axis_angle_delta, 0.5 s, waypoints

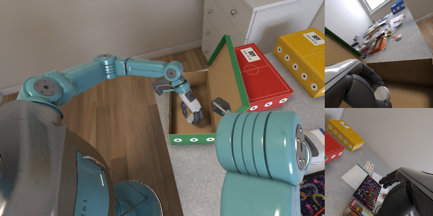R 585 -66 404, 0 0 -100, 100 0 0, 96, tips 15 -12 123, 21 106 124, 4 106 125. L 504 244 97, -8 -14 -99, -56 83 -7, 29, tips 15 -23 124, 21 -67 125, 4 -69 126. Camera 393 -136 784, 1 57 -82, 97 -20 -13

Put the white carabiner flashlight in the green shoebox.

right position: 0.0 0.0 0.0
left position: 0.0 0.4 -7.0; rotation: 0.25 -0.01 -0.97 0.8; gripper: 2.7; thumb: 0.0 0.0 0.0; index: 0.0 0.0 0.0; middle: 0.0 0.0 0.0
